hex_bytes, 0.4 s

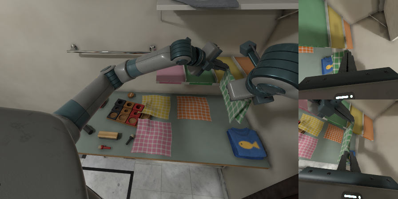R 316 332 343, 36 76 55, 92 -38 -8, 12. L 325 337 534, 85 43 30, 46 -88 -4, 2. Base. Camera 834, -2 71 71, 100 3 0

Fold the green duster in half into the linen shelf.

84780B828800800800F2B84A80D820800800800FE7800800800
